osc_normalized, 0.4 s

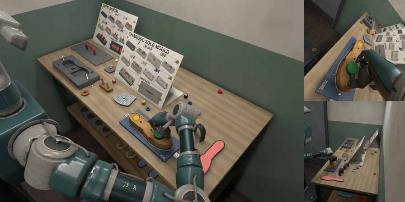R 470 -140 56, 0 0 -100, 1 100 0, 24, tips 16 19 107, 16 74 108, 6 44 66, -10 42 59, -21 41 53. Base. Camera 46 -519 772, 52 52 -68, 70 -71 -1

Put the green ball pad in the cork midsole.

[0.001, -0.003, -0.018, 0.000, 0.000, 0.000, 0.80, 0.000, 0.000, 0.000, 0.000, 0.000, 0.000, 0.000, 0.000, 0.000, 0.000, 0.000, 0.000, 0.000, 0.000, 0.000, 0.000, 0.000, 0.000]
